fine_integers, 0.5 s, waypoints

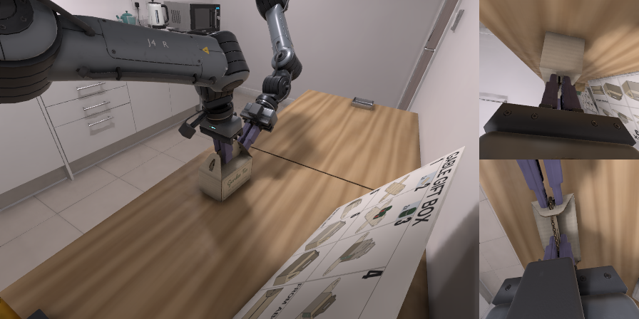R 274 -7 101, 2 20 -98, 99 -11 0, 8. L 284 74 99, -9 -78 -62, 99 -11 0, 12. Base. Camera 552 -460 451, -38 74 -56, 87 49 6
27430,-665,10134,-22357,-19933,-2301,779,28402,7422,9909,17848,15958,-8684,1190,0,0,0

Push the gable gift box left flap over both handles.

27464,-298,10213,-22341,-19937,-2325,495,28493,8931,11339,17823,15915,-8725,2378,-2,-4,0
